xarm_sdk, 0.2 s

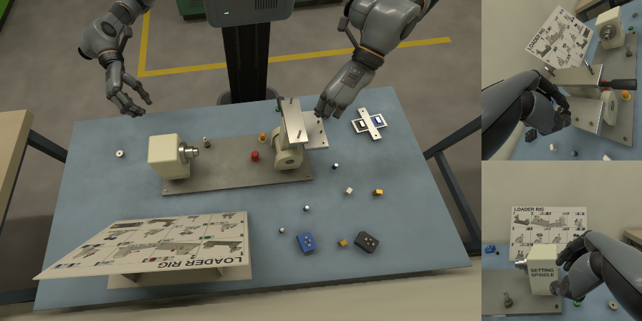R 398 -352 193, 40 54 -74, 91 -33 26, 29, tips 17 24 124, 26 69 125, 6 70 125, -13 40 66. L 517 147 235, 2 -5 -100, -70 71 -5, 1, tips 17 -35 123, 25 -59 125, 6 -45 63, -14 -42 56. Base. Camera 851 -76 752, -40 -1 -92, 10 99 -5
right.set_servo_cartesian([397.9, -352.1, 193.2, 160.9, -38.5, 82.3])
right.set_gripper_position(256)
right.move_thumb(17.1, 24.2, 123.7)
right.move_index(25.5, 69.2, 124.7)
right.move_middle(5.6, 69.8, 124.6)
right.move_ring(-13.1, 40.2, 66.5)
left.set_servo_cartesian([517.3, 146.7, 235.0, -177.1, -1.0, -135.6])
left.set_gripper_position(6)
left.move_thumb(17.0, -35.1, 123.5)
left.move_index(24.6, -59.1, 124.8)
left.move_middle(5.6, -45.5, 63.4)
left.move_ring(-13.5, -42.5, 56.2)
base.move(0.0, 0.0, 0.0)

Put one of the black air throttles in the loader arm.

right.set_servo_cartesian([398.0, -352.3, 193.1, 160.9, -38.5, 82.3])
right.set_gripper_position(257)
right.move_thumb(17.2, 24.2, 123.7)
right.move_index(25.5, 69.3, 124.7)
right.move_middle(5.6, 69.8, 124.7)
right.move_ring(-13.3, 40.6, 66.2)
left.set_servo_cartesian([517.7, 143.6, 219.9, -177.1, -0.9, -135.5])
left.set_gripper_position(0)
left.move_thumb(21.2, -50.4, 118.3)
left.move_index(23.6, -43.5, 118.8)
left.move_middle(5.6, -45.5, 63.3)
left.move_ring(-13.4, -42.5, 56.1)
